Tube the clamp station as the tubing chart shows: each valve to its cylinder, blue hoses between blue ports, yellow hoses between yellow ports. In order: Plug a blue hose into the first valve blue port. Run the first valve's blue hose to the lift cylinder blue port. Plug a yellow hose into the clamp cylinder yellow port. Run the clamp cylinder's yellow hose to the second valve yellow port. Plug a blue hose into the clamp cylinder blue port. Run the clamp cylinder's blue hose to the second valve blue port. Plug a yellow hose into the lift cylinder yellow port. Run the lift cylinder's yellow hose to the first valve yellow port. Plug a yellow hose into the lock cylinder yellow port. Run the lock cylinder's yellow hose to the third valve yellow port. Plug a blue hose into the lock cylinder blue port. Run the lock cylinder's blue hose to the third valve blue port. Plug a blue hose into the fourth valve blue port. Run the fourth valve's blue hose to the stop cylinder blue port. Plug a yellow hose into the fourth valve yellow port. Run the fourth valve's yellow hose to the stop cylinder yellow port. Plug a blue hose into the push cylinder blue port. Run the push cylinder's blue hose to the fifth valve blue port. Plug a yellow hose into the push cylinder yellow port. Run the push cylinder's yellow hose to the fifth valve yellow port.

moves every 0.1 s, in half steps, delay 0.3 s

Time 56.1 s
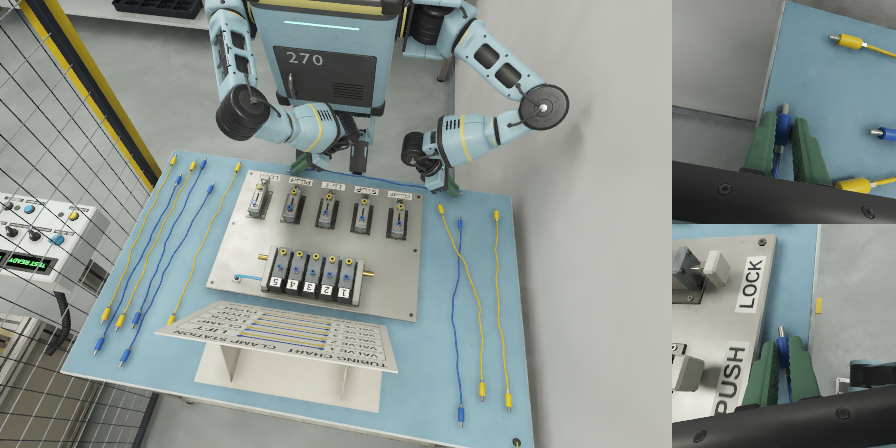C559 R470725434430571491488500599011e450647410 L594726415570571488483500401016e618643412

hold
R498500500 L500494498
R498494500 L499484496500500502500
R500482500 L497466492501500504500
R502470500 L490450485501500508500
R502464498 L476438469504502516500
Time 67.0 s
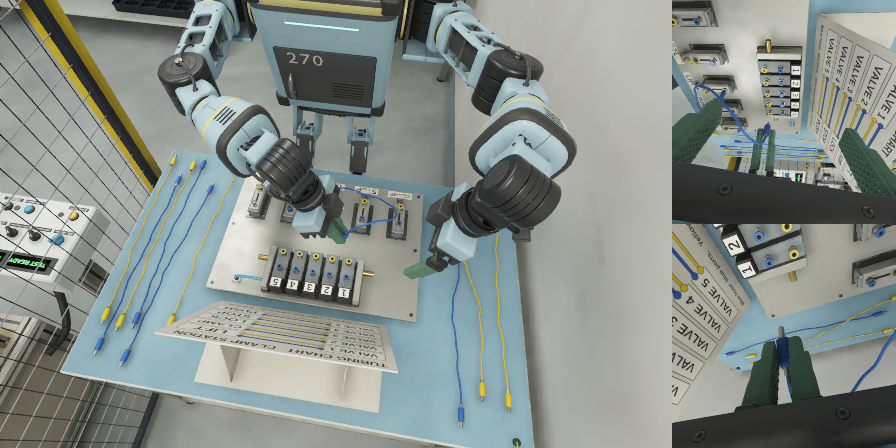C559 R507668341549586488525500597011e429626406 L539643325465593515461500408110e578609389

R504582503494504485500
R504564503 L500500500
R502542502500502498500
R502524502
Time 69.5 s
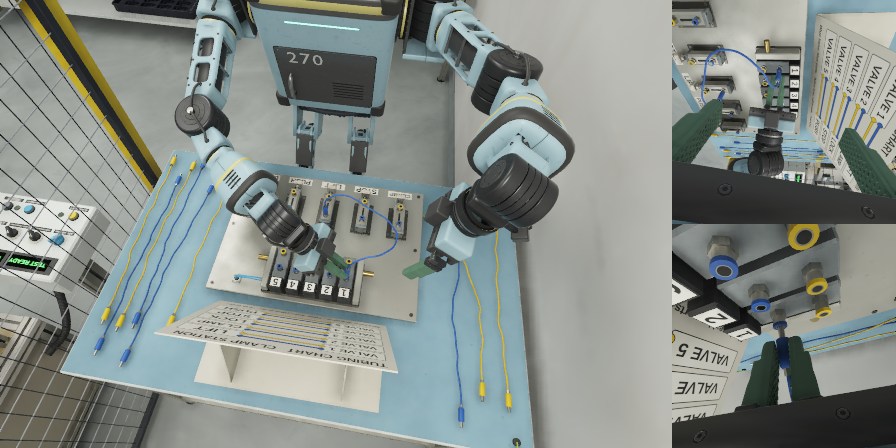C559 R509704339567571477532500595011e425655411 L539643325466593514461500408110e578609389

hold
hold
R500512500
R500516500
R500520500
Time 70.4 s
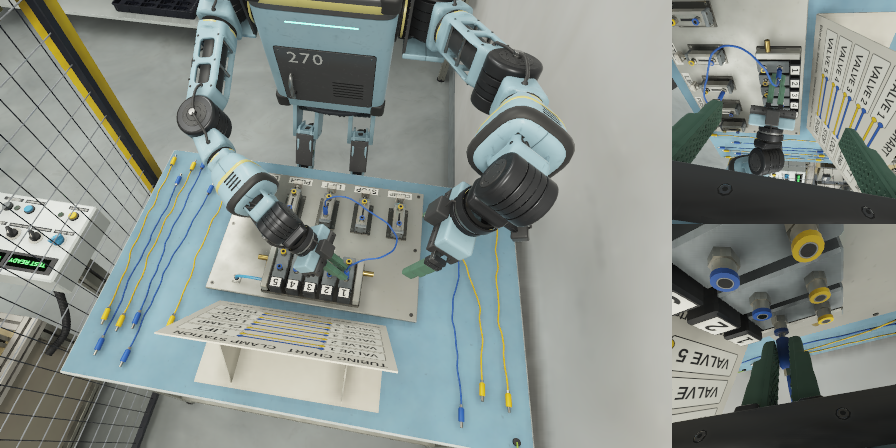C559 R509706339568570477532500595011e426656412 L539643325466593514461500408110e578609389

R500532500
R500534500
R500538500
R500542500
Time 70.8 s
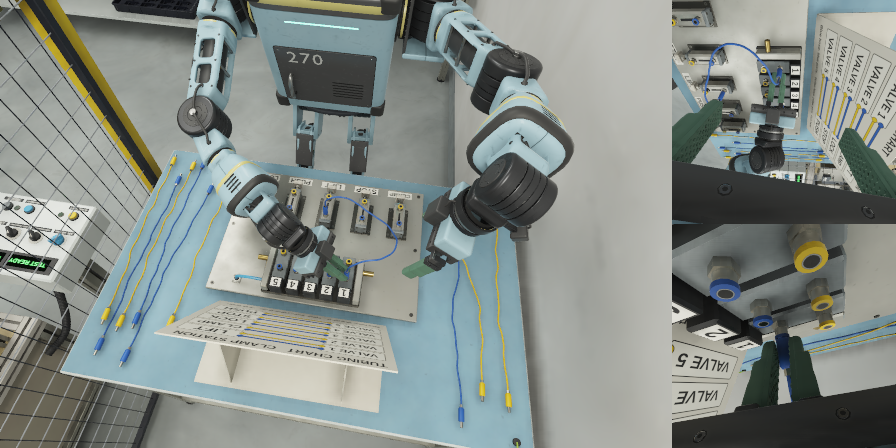C559 R509707339568569477532500595011e426656412 L539643325466593514461500408110e578609389

R500504498503500504500
hold
hold
hold
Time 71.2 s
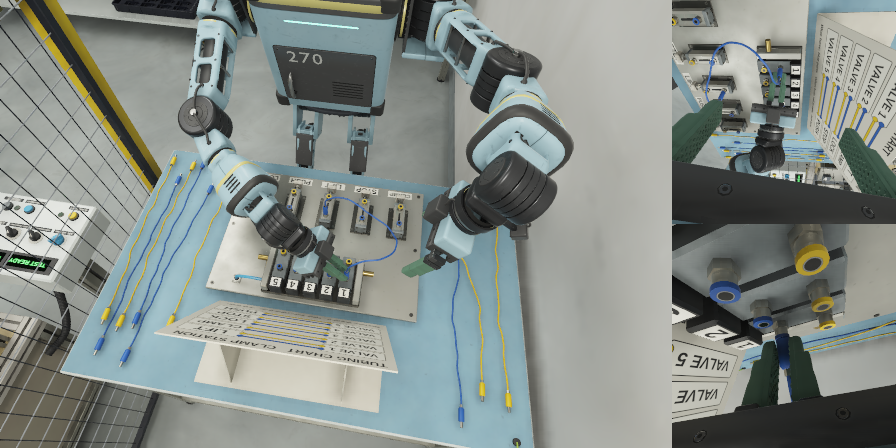C559 R509707339569568476532500595011e426657412 L539643326466593514461500408110e578609389

hold
hold
L500504498
R500504500500500502500
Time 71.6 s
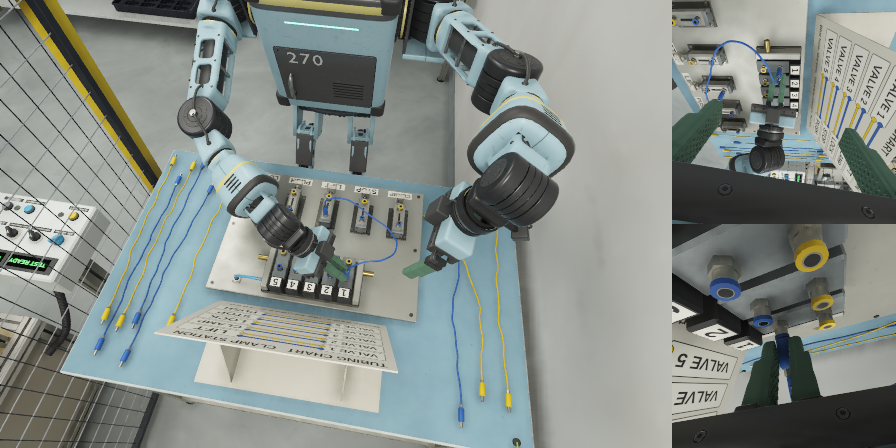C559 R509707339568570477532500595011e426657412 L539643325466593514461500408110e578609389

R500502500501500504500
R500500500
R500498500
hold
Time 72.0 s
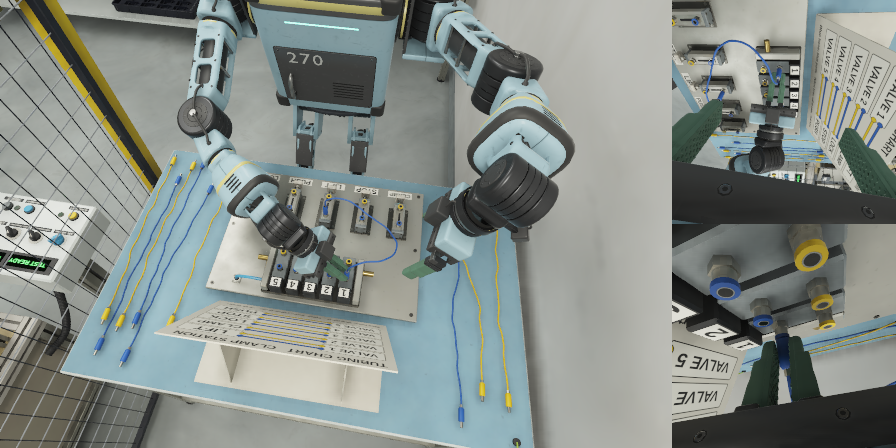C559 R509707339568570477532500595011e426656412 L539643325466593514461500408110e578609389

hold
hold
R500498500500500500517
hold
hold
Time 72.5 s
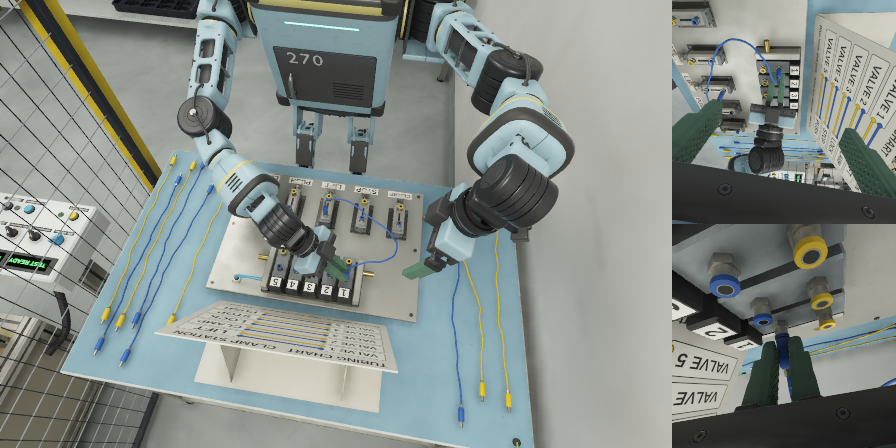C559 R510707339567571478532500595011e426656412 L539643325466593514461500408110e578609389

hold
R496498503
R488484504
R480462505
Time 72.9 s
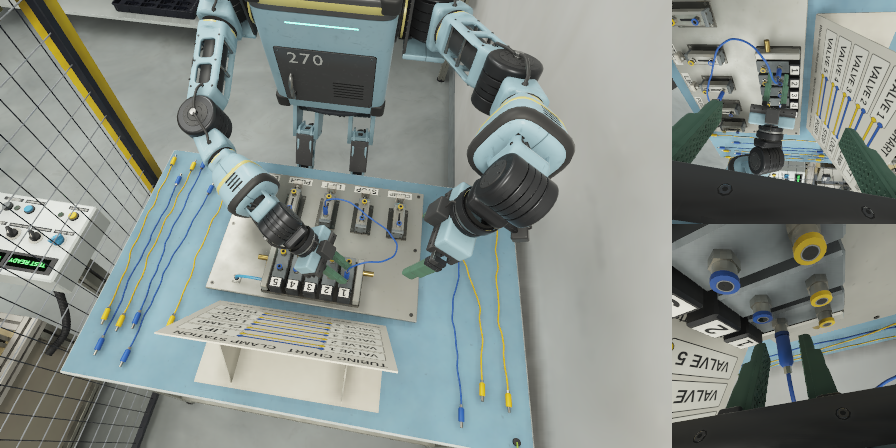C559 R510707339567571478532500595028e426655412 L539643325466593514461500408110e578609389

R475436507500498502500
R471416510503494506500e461448491
R473404508503490510500e474434487
R472402504504486514540e490432485
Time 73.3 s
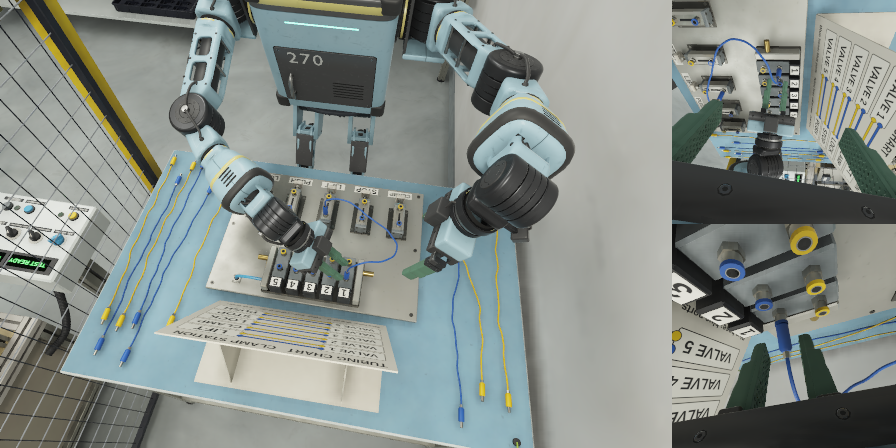C559 R507701340567571478532500595028e423654411 L539643325466593514461500408110e578609389

R468404502504482516540e498434488
R456410500504482516540e497438490
R439418496504482516540e493440495
R427428494504482516540
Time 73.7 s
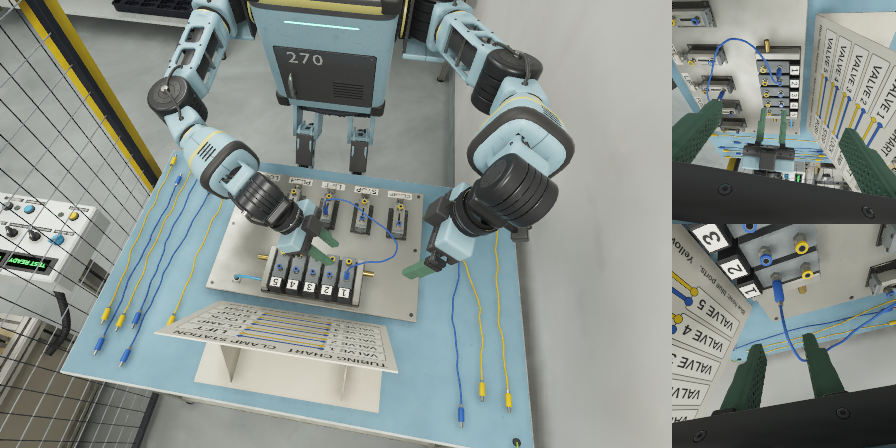C559 R500681341562577484524500597042e416641409 L539643325466593514461500408110e578609390

R418432493502482516532
R414438493502482518500
R412442493500482518500
R412442491500482518500
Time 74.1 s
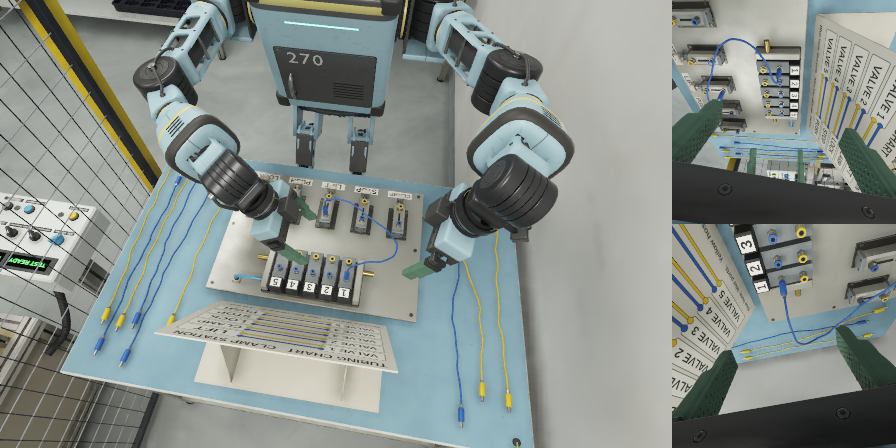C559 R487663341554584494511500599100e415629408 L539643325466593514461500408110e578609389

R410444492500484516500
R421448494500486514500
R439462496500490512500
R461476497
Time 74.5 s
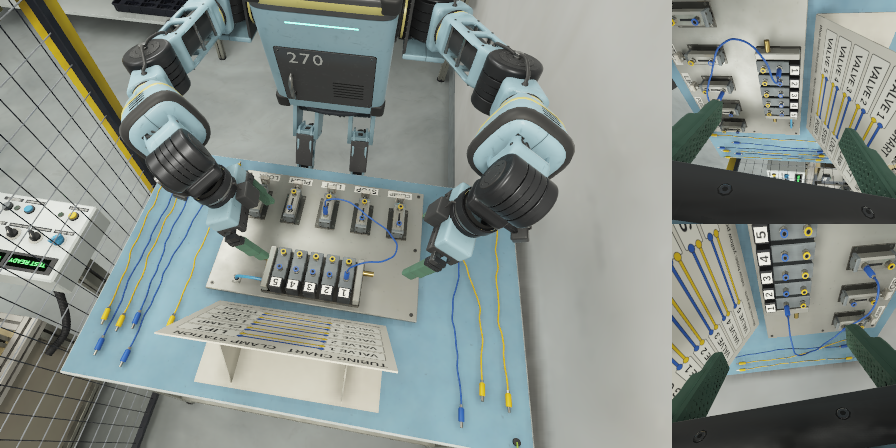C559 R468651339544590501497500600110e414619408 L539643325466593514461500408110e578609389

R482490498501498504500
hold
hold
R500500498
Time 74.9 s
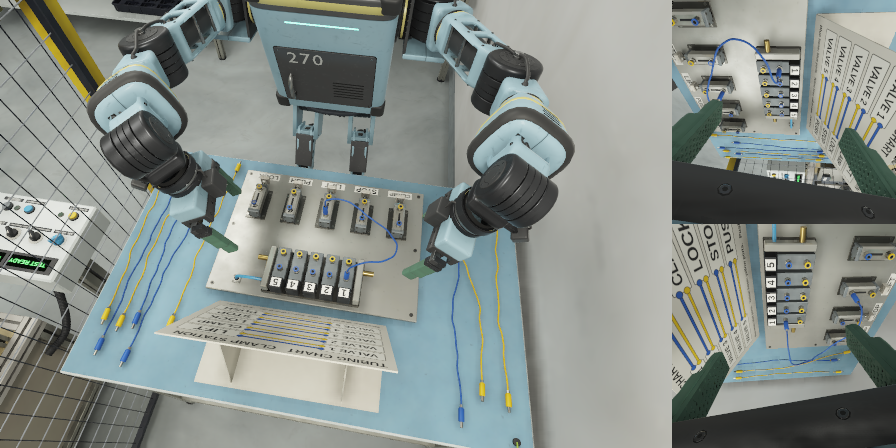C559 R456643339538593503491500600110e415612409 L539643325466593514461500408110e578609389

hold
hold
B500499500
B500494500
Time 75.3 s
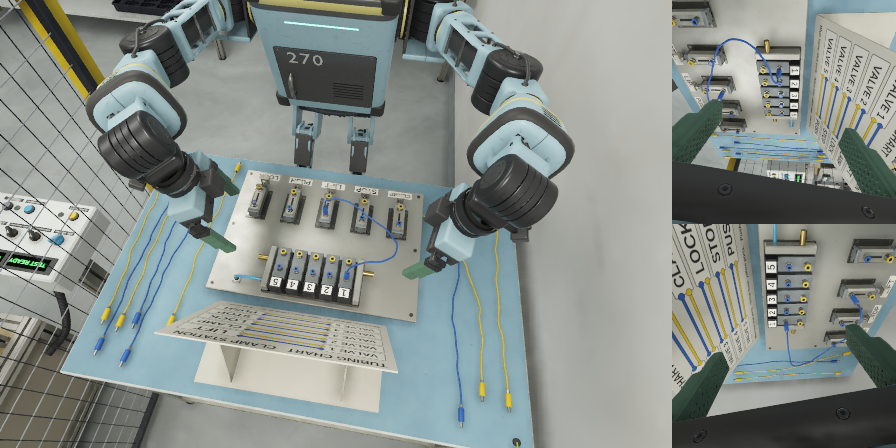C559 R456643339537593503491500600110e416612409 L539643325466593514461500408110e578609389

B500486501
B501478501
B501472501
B501470501
B501471501
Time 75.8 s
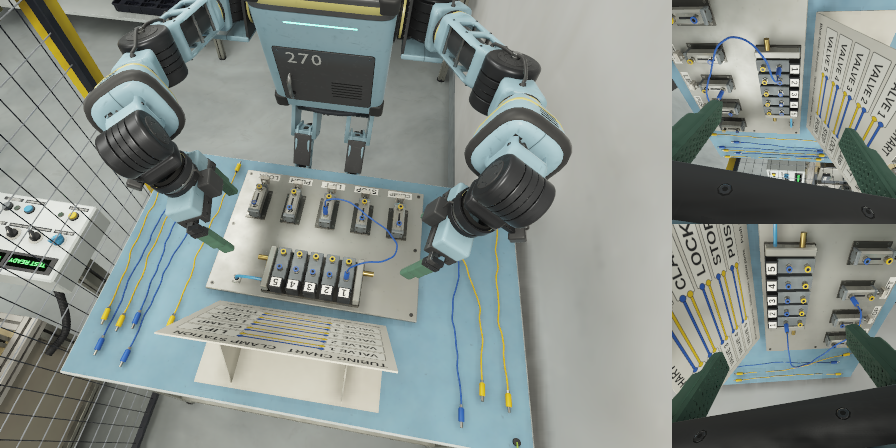C559 R454643339537593504491500600110e414612409 L537643325465593514461500408110e575609390

B501476501
B501483501
B500491501
hold
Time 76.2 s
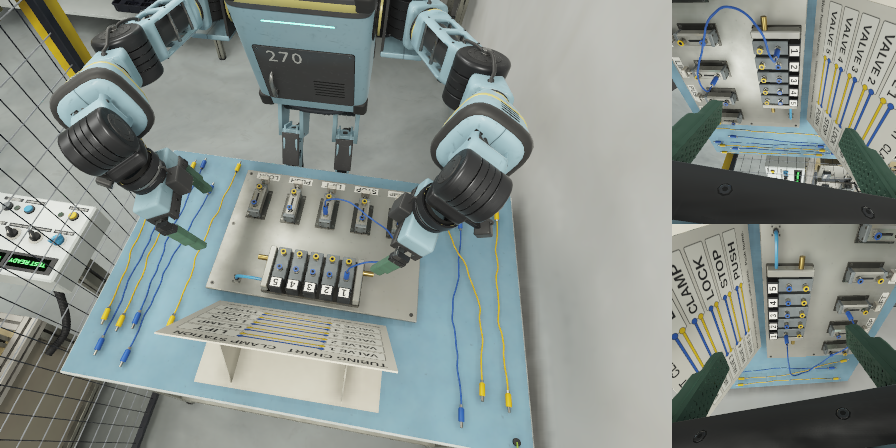C559 R441643340537593504491500600110e402612410 L524643327466593514461500408110e563609392

hold
hold
hold
hold
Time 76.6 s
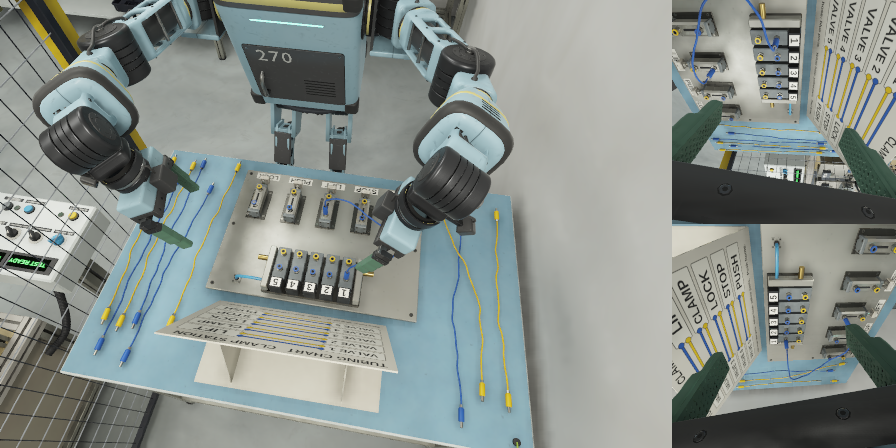C559 R437643341537593504490500600110e397612411 L520643328466593514462500408110e559609392

L507506507500496498460
L518512518497492496460
L532520526497482490460
L536526532496474486460
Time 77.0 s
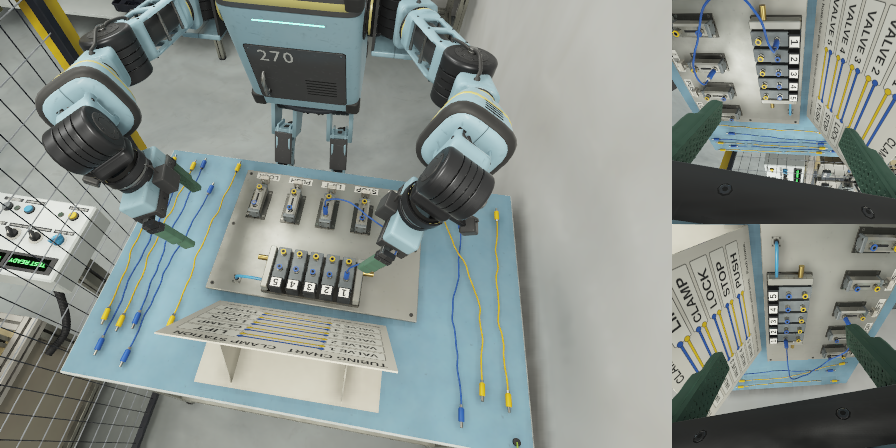C559 R437643341537593504490500600110e397612411 L520643328466593514462500408110e559609392

L537530534496470484460
L537528534498468484464
L537528534498468482500
L537528534500468482500
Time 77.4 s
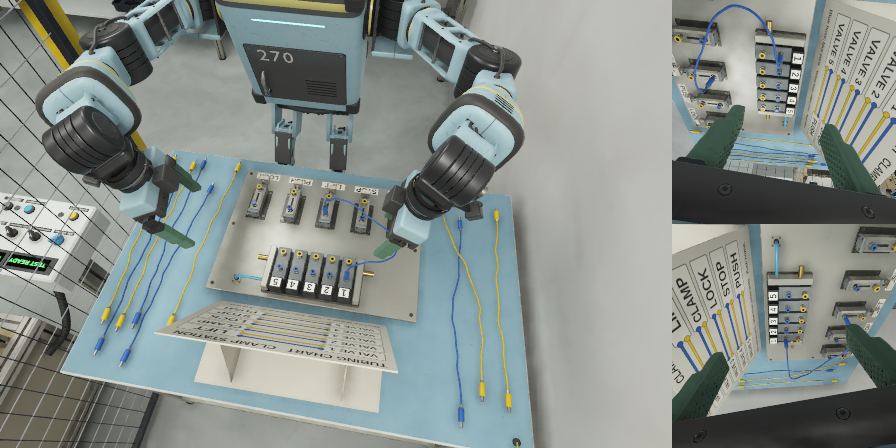C559 R438643341537593504490500600110e397612411 L526647333471595508474500404064e573611397

L536530532502466482500e538496527
L538530531502466482500
L538528531502468482500
L538528531504468483500
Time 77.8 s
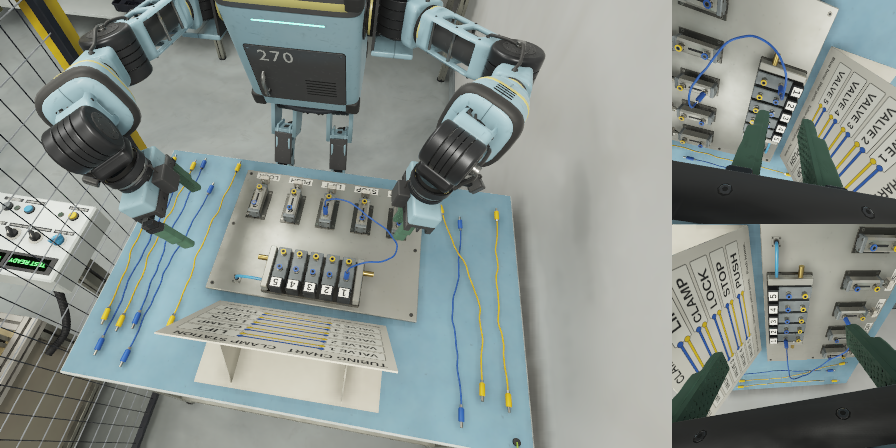C559 R437643341537593504490500600110e397612411 L534654340482598500497500400028e585613403

L538530531506468483500
L539532533508468483500
L539530533508466483500
L537530534508466483500
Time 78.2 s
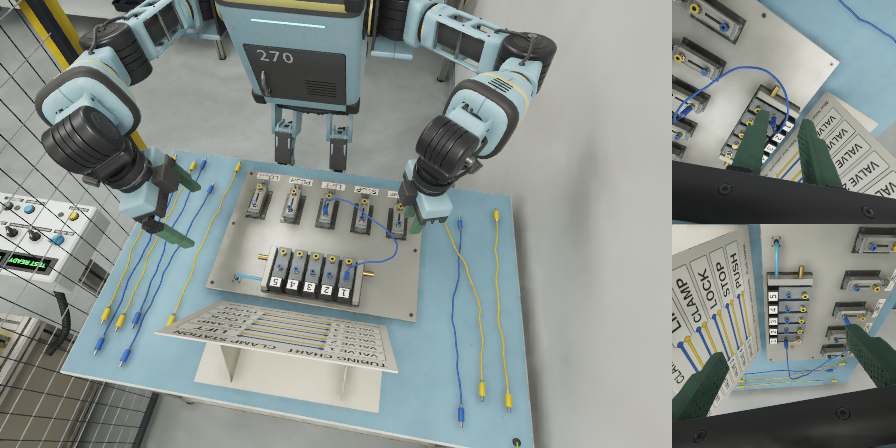C559 R437643341537593504490500600110e397612411 L542660347496600498522499402028e592613407

L537530534508468483500
L535530536510468485500
L535530536510468487500
L535530538512468486500e511504511
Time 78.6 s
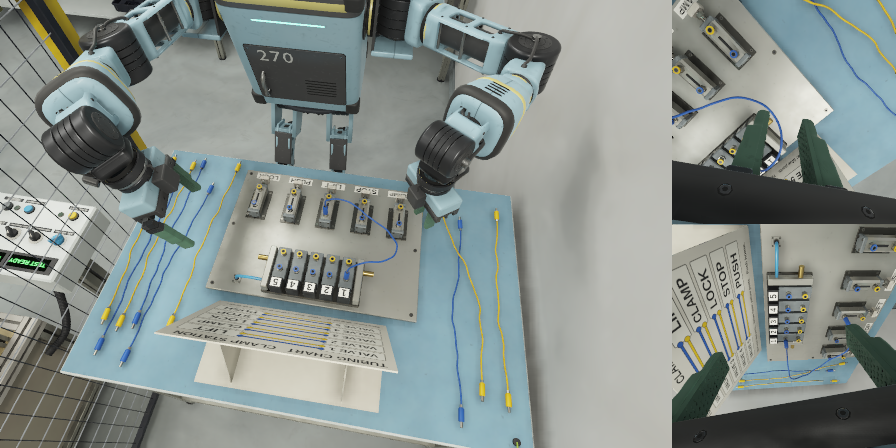C559 R437643341537593504490500600110e397612411 L550666354508600504545500411028e595614410

L533530538512468486500
L533530538514466486500
L532532540515466488500
L532530542515468490500
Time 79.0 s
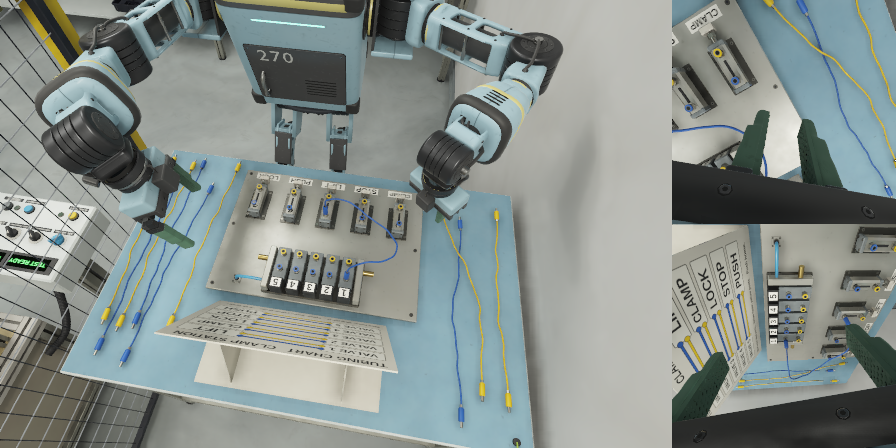C559 R437643341537593504490500600110e397612411 L558673362517597515565500424028e598616412

L532530542515468490500
L530530542517468492500
L530532542517468492500
L530534542517466494500
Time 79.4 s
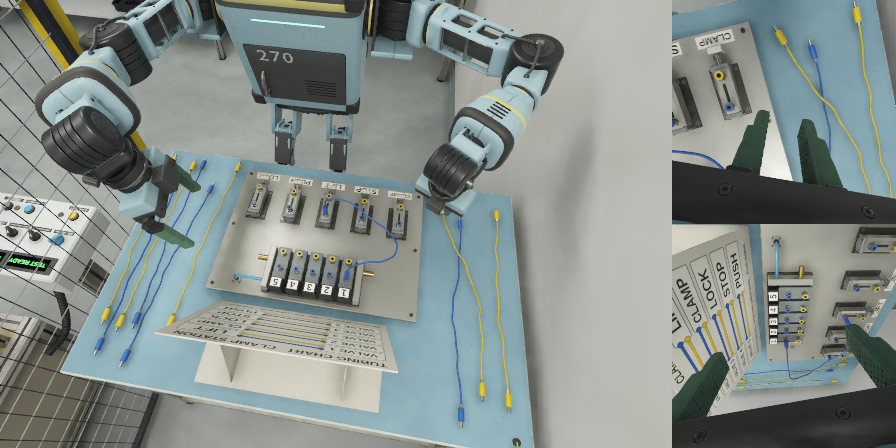C559 R437643341537593504490500600110e397612411 L565679370521593529582500443028e600619414

L530538541517466494500
L527540539518468496500e509512511
L525544537518468496500
L523548533518468498500
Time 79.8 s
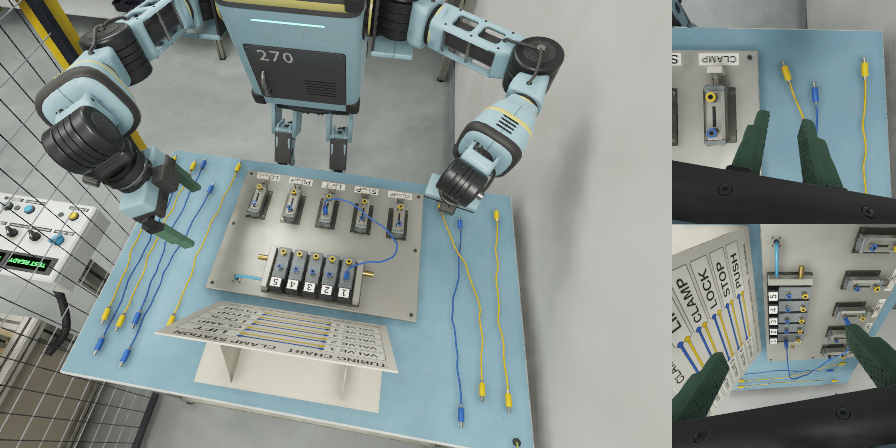C559 R437643341537593504490500600110e397612411 L571686379517588545593500464028e603623418

L520552532518468500500
L518554530518468500500
L516558528516470500500
L514560526514474500500
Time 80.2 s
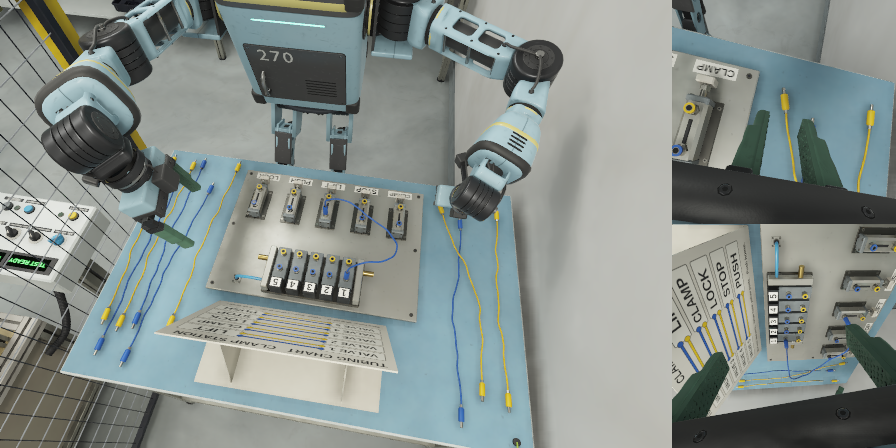C559 R437643341537593504490500600110e397612411 L577696388507580559599500488028e605626420

L511550521510482501500
L506538515504490501500
L503522508
L503508504500500500500
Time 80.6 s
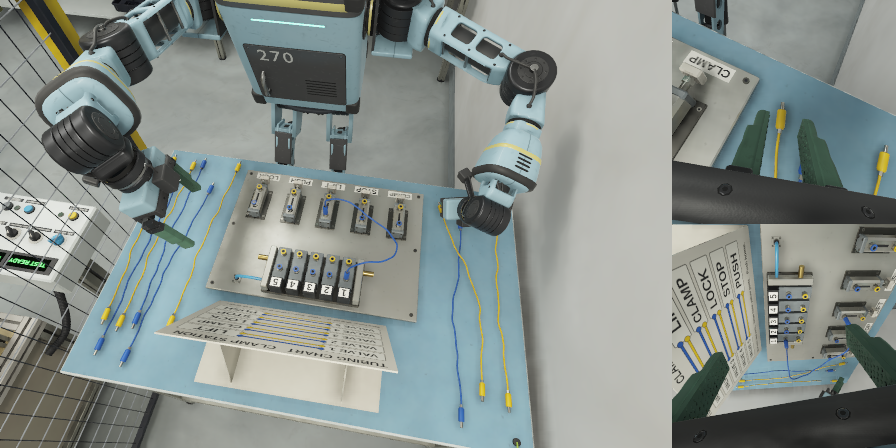C559 R437643341537593504490500600110e397612411 L581708394493572569599500510028e605632420

L500500500
hold
L498502500
L499512506
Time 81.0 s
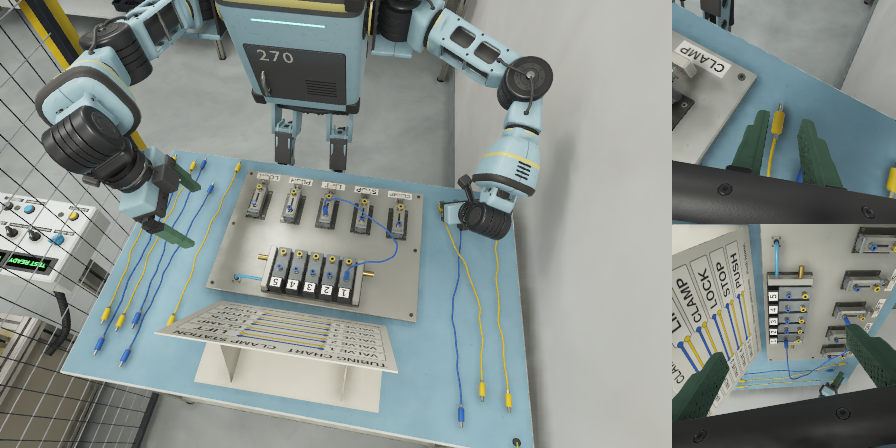C559 R437643341537593504490500600110e397612411 L582713396490571570599500515028e605635421

L498526516
L497540523e498508500
L495550521
L496544513
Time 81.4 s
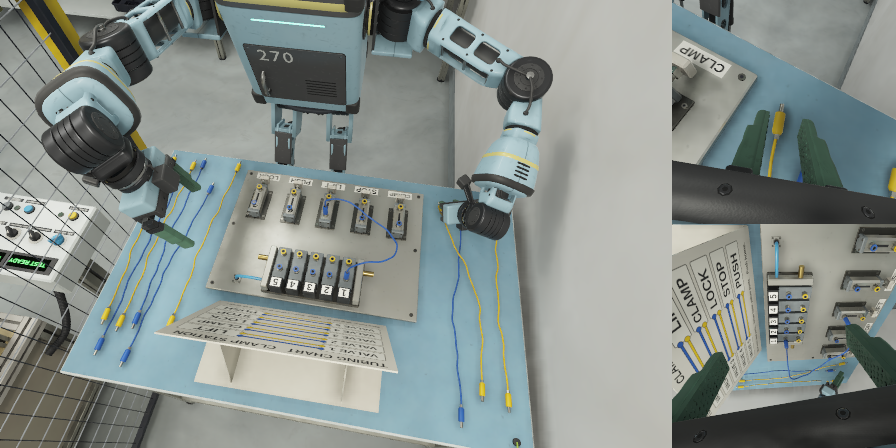C559 R437643341537593504490500600110e397612411 L581714396490571570599500514028e605635421

L499536508
L498522502
L498514500
hold
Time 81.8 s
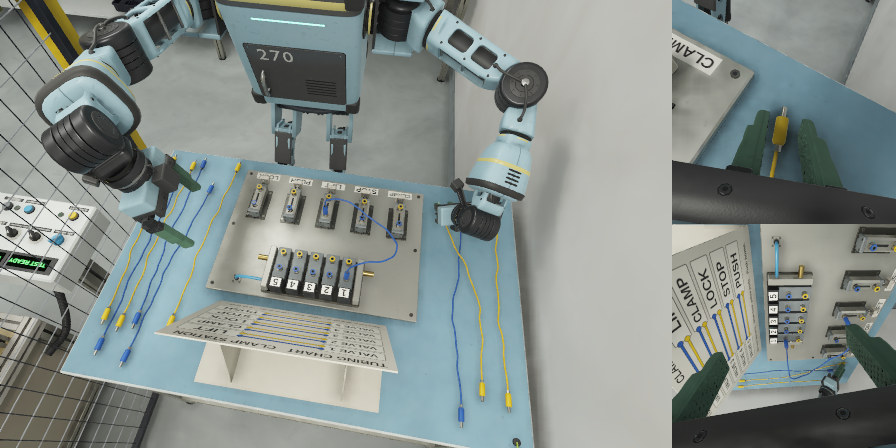C559 R437643341537593504490500600110e397612411 L581723401490570570599500514028e604638420

L500504500
hold
hold
L500504500498502500472
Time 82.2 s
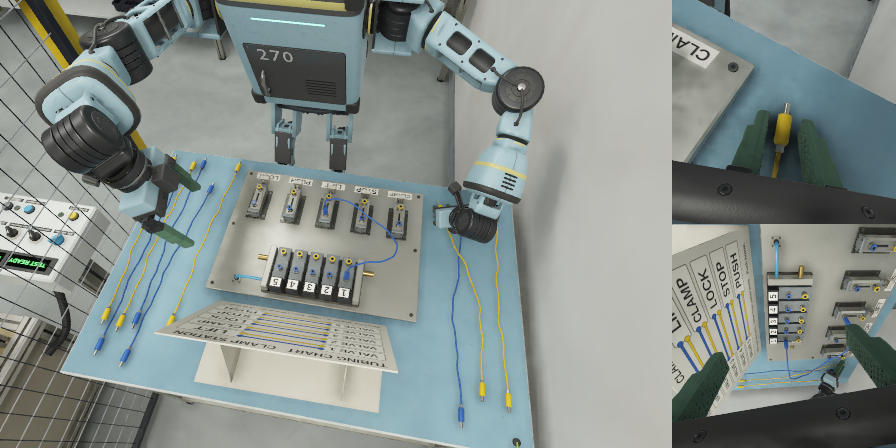C559 R437643341537593504490500600110e397612411 L581726401490571570599500514028e603640420

hold
hold
hold
hold
hold
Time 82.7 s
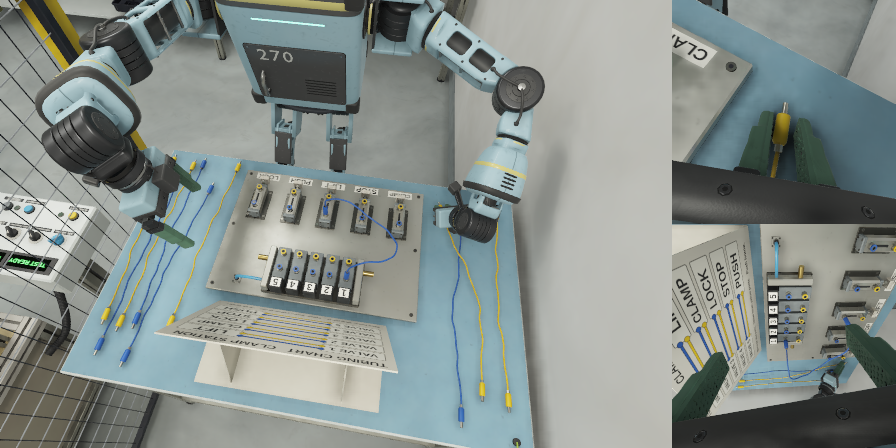C559 R437643341537593504490500600110e397612411 L581726401491571570599499513015e603640420

L496496501
L496488501
L500472500498502500500
L500460500494508499500
L496456501488516500500
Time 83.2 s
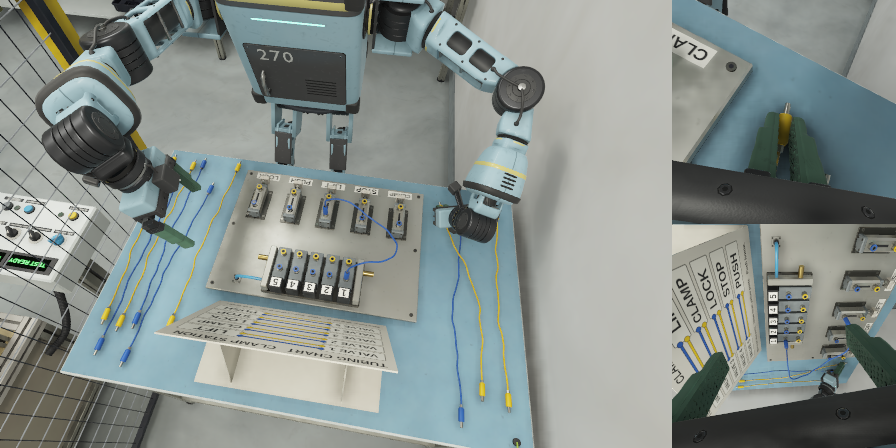C559 R437643341537593504490500600110e397612411 L581726401491571570599500513012e604639420

L492458501482522498500
L492460499478526499500
L490460499476528501500
L488462502476528503500
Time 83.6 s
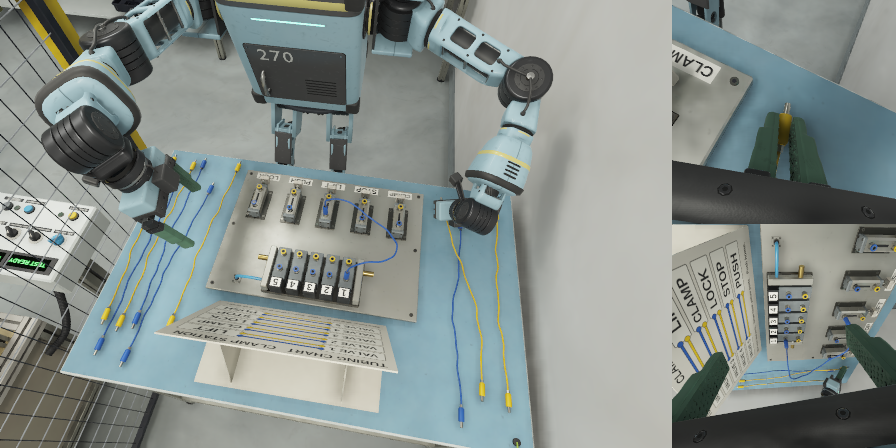C559 R437643341537593504490500600110e397612411 L580719401495574567600500507012e607635423

L488462502476530503500
L488462502478530503500
L488464504478528505500
L486464504477528507500
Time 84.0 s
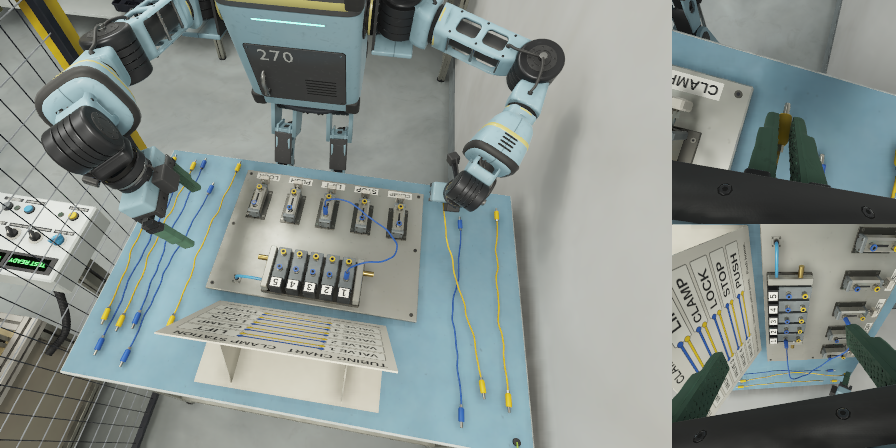C559 R437643341537593504490500600110e397612411 L578710401506585552599500487011e612630430

L486464502477528509500
L486466502479530511500
L484466502479530511500
L484466504479528513500
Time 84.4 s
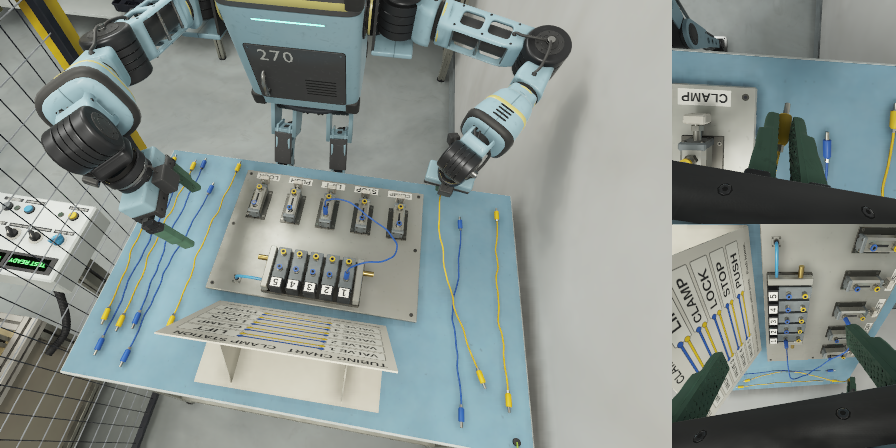C559 R437643341537593504490500600110e397612411 L575702401512593534594500466011e616627437

L484466504479528513500
L482468502480528515500
L482468500482530515500
L480470499484530516500
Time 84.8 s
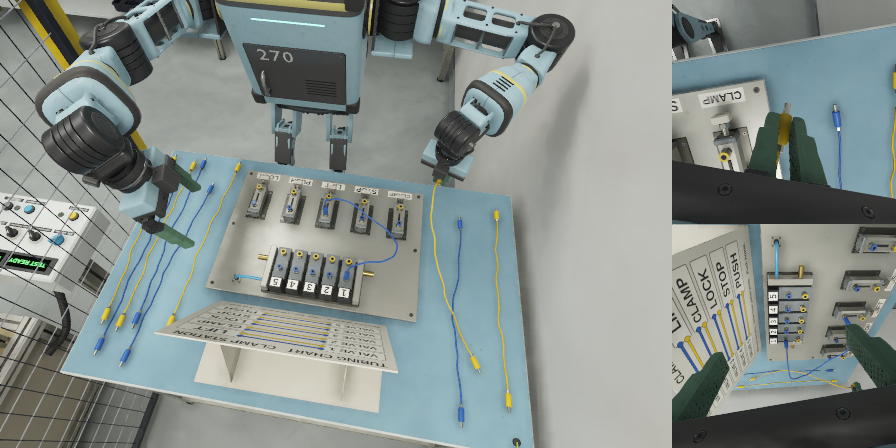C559 R437643341537593504490500600110e397612411 L572695402510598517584501446011e620626446

L480472499484528518500
L477476497484528518500
L475480493484528520500e502508532
L473484491484530520500e502510528
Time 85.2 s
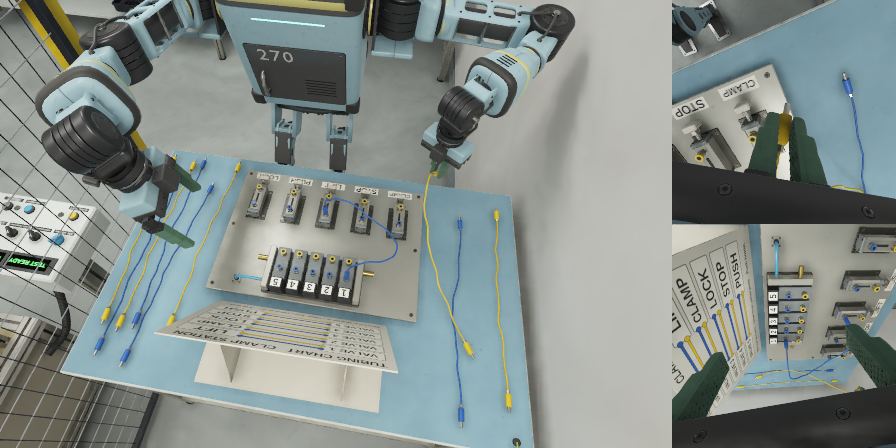C559 R437643341537593504490500600110e397612411 L568688402501600502570501429011e622626455

L475488491486530520500e503508524
L474492489489528522500e502502518
L474498489491528523500e502502512
L474502487491528523500e501502508
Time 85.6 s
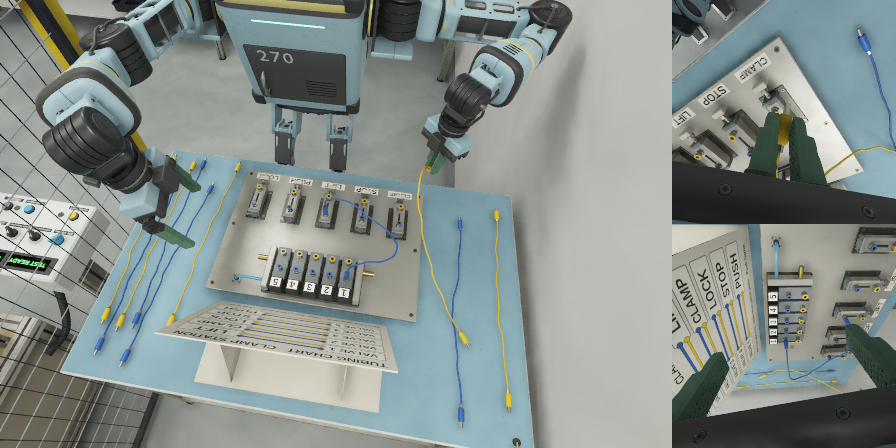C559 R437644341537593504490500600110e397613410 L562684401485599492553501415011e623627461

L474504487491528523500e500502502
L476508487493528523500e497502496
L478510487493530525500
L480514486495530525500
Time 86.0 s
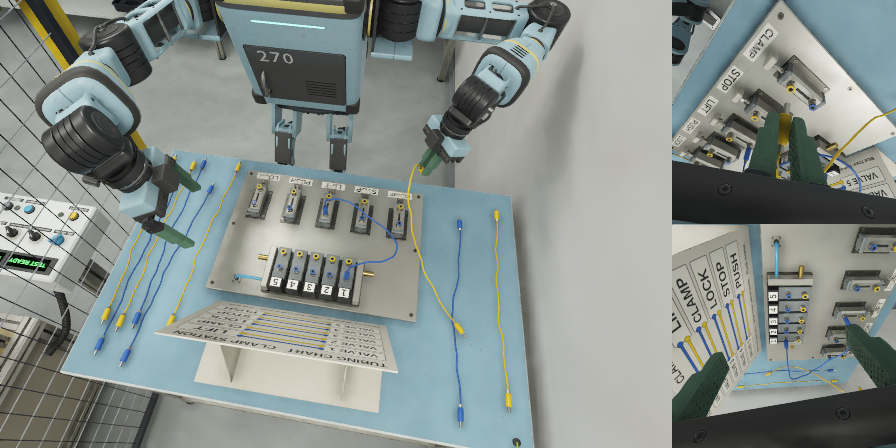C559 R437643341537593504490500600110e397612410 L557683399467594489534501406011e623627464

L482518486497528525500
L484522488497528525500
L487524490497528525500
L489532493501528522500
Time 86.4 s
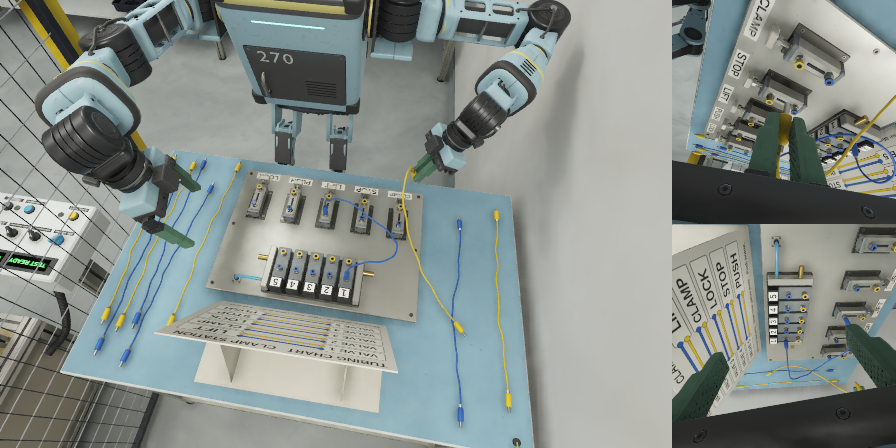C559 R437643341537593504490500600110e397612410 L552685396449586494513501401011e623628461

L491538493500524518500
L493546495500516512500e491498461
L496548497499508506500e492498469
L498536498500502502500e495498480
